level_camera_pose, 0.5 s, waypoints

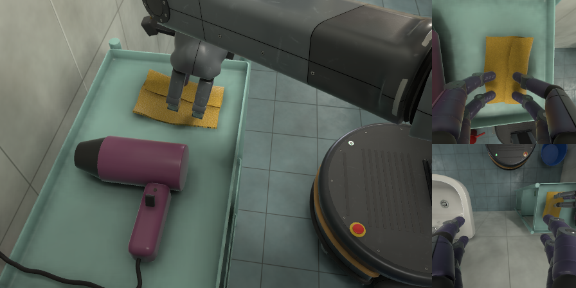R -24 233 800, 0 100 0, -15 0 -99, 151, tips 22 -87 176, 22 87 176, -22 87 176, -22 -87 176. L -48 507 487, -18 97 14, 22 -10 97, 31, tips 22 25 176, 22 -25 176, -22 -26 176, -22 26 176. Camera 1356, -1 81 59, 100 1 0
R494558450500600500485500401151t500500500i500500500m500500500r500500500 L488627372482597514522490597031t500500500i500500500m500500500r500500500

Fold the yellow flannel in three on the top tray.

L488631372482597513522491597021t500496500i500505499m500505499r500495499
